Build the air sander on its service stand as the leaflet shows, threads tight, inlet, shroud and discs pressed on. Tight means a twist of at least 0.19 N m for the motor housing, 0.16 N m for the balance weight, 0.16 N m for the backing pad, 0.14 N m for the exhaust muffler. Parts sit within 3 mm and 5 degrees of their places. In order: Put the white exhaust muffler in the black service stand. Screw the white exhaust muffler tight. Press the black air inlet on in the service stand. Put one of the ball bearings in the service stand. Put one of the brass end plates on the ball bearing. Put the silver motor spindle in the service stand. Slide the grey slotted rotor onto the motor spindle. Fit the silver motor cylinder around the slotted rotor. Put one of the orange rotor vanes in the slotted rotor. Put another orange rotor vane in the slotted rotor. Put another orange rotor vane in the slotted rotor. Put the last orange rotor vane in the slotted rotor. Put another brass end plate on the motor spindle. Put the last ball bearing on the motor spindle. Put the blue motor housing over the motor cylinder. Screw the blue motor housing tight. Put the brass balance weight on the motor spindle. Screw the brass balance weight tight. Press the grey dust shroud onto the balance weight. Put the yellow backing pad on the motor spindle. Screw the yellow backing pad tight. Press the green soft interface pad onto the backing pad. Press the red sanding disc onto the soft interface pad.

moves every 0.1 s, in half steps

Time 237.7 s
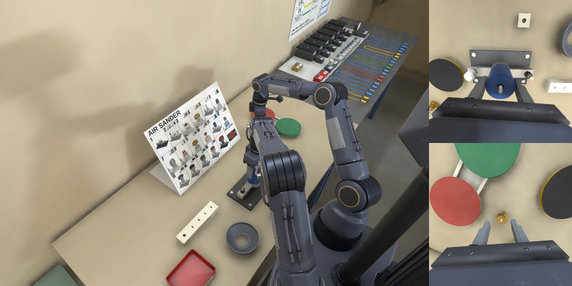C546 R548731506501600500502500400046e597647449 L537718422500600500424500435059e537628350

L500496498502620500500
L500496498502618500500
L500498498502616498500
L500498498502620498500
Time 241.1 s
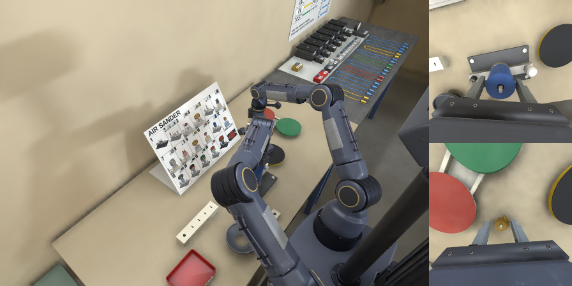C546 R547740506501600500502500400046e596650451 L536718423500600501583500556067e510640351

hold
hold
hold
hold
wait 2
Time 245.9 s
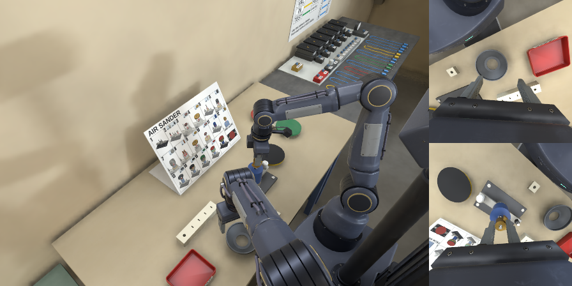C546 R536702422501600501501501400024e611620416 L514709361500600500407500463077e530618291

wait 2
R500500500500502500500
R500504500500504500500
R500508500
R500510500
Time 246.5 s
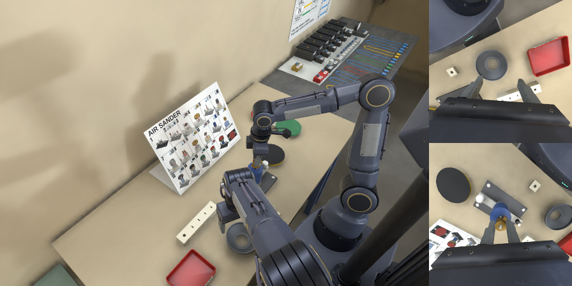C546 R536703423501600501499501400024e611620417 L514709361500600500407500463077e530618291

R502510500
R502510500
R502508498
R500508498
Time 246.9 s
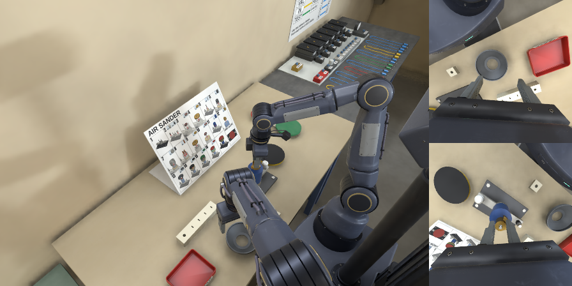C546 R536706423501600501499501400024e610620417 L514709361500600500407500463077e530618291

R502508500
R504510499
R502498500
hold
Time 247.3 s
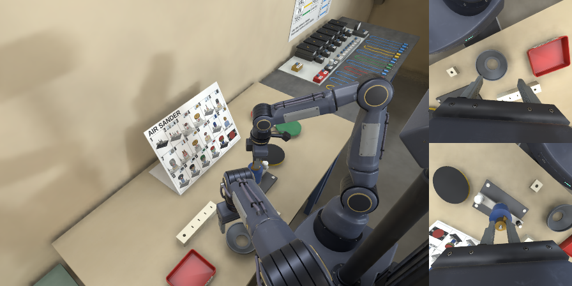C546 R536706423501600500499500400024e610620417 L514709361500600500407500463077e530618291

hold
hold
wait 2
R502498500500544500500
R502498500500588500500
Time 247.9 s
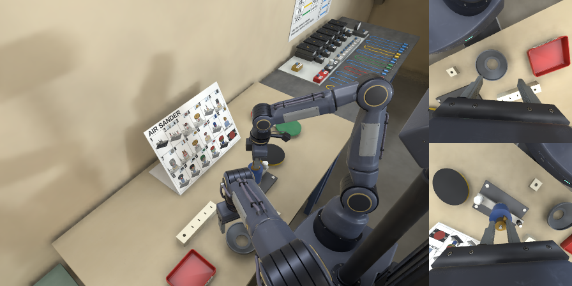C546 R536706423501600500488500401024e609620417 L514709361500600500407500463077e530618291

R502498498502606500500
R502498498502608500500
R502498498500606502500
R502498498500608502500
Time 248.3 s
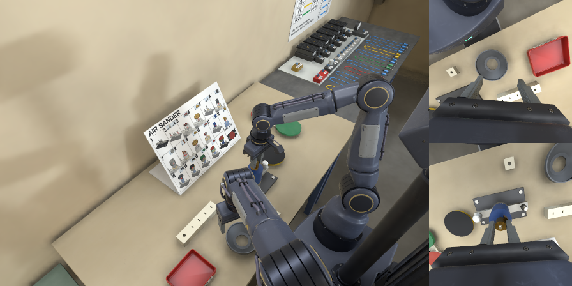C546 R536706423501600500421501439024e609619414 L514709361500600500407500463077e530618291

R502500498500608500500
R500500498500608500500
R500500498500608502500
R500500498500606502500
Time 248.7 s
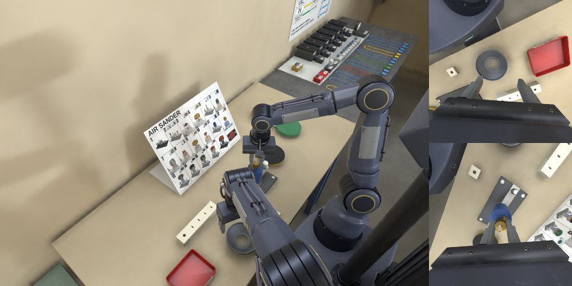C546 R536706422501600500401501514024e608618412 L514709361500600500407500463077e530618291

R502500500500608502500
R502500500500606502500
R502500500500608502500
R502498500500608502500
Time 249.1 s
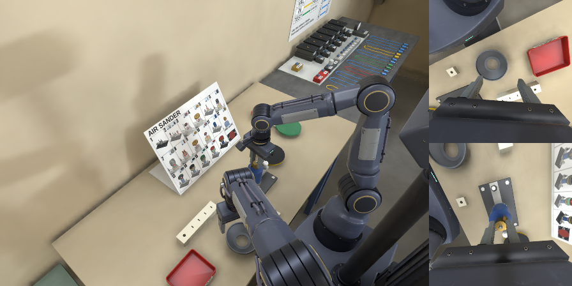C546 R537707422500600500441500581024e607618409 L514709361500600500407500463077e530618291

R502498500500608502500
R502500500500600502500
R502500500502564502500
R502500498502522500500
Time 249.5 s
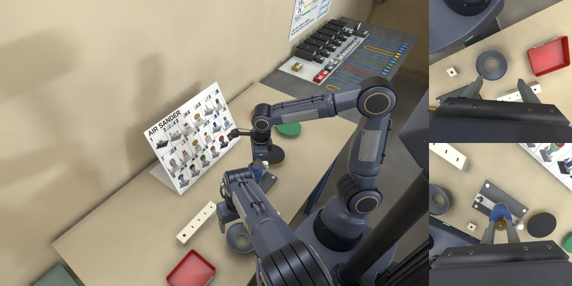C546 R537707422500600500504500600024e607617407 L514709361500600500407500463077e530618291

hold
hold
R502500500500492500514
R502500500500480500509
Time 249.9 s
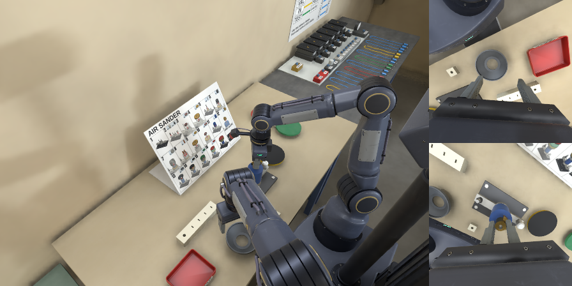C546 R536707422500600500504500600024e606617407 L514709361500600500407500463077e530618291

R502500500500448500500
R502500500500414500500
R500498500500394500500
R500498500500386500500
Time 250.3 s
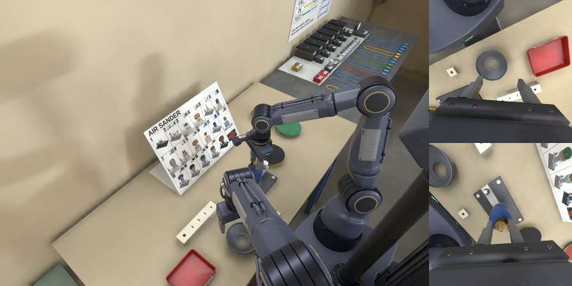C546 R536707422500600500450500587033e607617409 L514709361500600500407500463077e530618291

R500498500500380500500
R502498498500380500500
R502500498500378498500
R502500500500380498500
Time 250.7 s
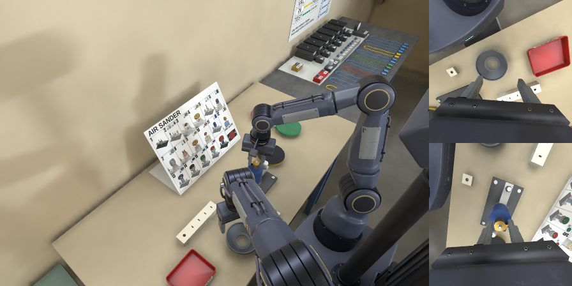C546 R536707423500600500401500516033e608618411 L514709361500600500407500463077e530618291

R502500500500378498500
R502498500500378500500
R502498500498382500500
R504500499500378500500
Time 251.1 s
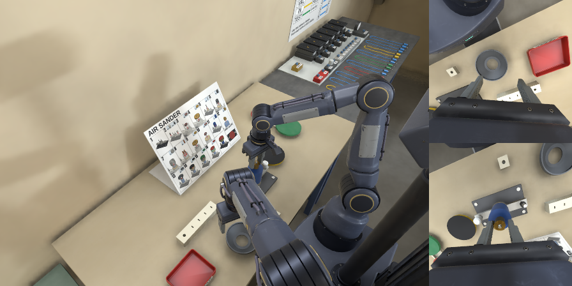C546 R536707423501600500427500432033e609619414 L514709361500600500407500463077e530618291

R504500499500380500500
R502500500500378498500
R502500500500380498500
R502500498500382500500
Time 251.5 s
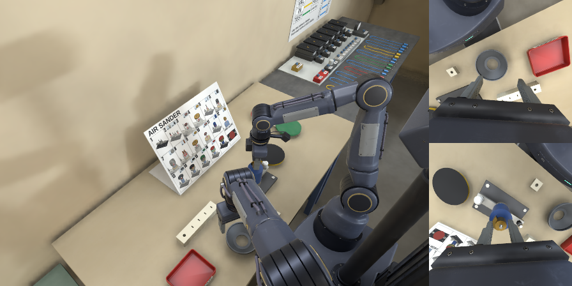C546 R536707423501600501508500400033e609620417 L514709361500600500407500463077e530618291

R502498498500382500500
R502498498500380500500
R502498498500378500500
R502498500500380500500
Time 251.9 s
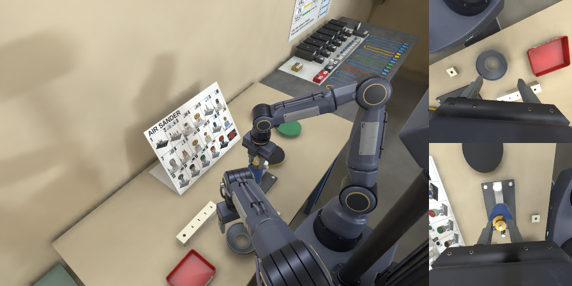C546 R536707422500600501582500443033e610621420 L514709361500600500407500463077e530618291

R502498500500378500500
R502500500500378500500
R502500500500380500500
R500498500500378500500
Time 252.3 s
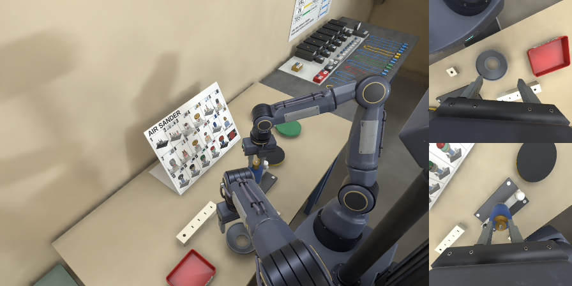C546 R536707422500600501595500530033e611623423 L514709361500600500407500463077e530618291

R500498498500380500500
R502500498500380498480
R502500500500382500500e501514524
R502498500500388500500
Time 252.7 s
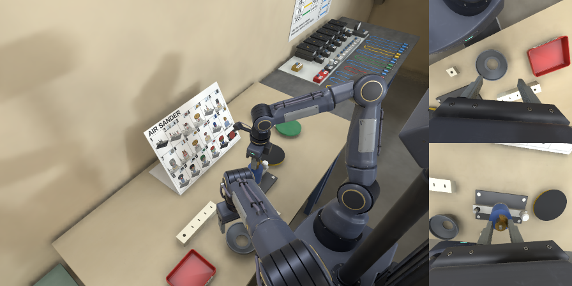C546 R536707422500600500536500593026e611625427 L514709361500600500407500463077e530618291

R502498500500430500500
hold
R502498500500496500500
hold
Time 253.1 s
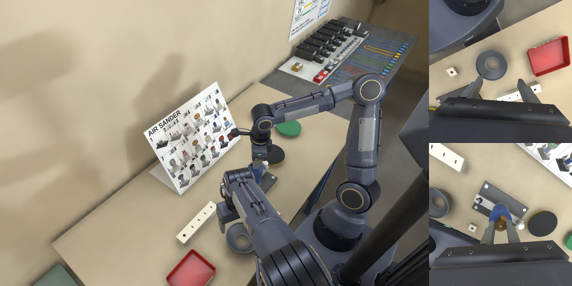C546 R536707422500600500506500600024e611626429 L514709361500600500407500463077e530618291

hold
hold
R502498498502548500500
R502498498502594500500
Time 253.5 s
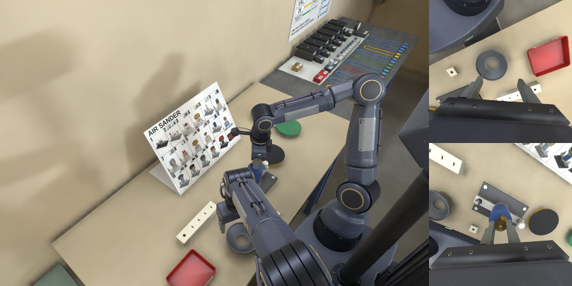C546 R536707422500600500520500598024e611626428 L514709361500600500407500463077e530618291

R502498498500610500500
R502498500500614502500
R502500500500612502500
R502500498500614500500
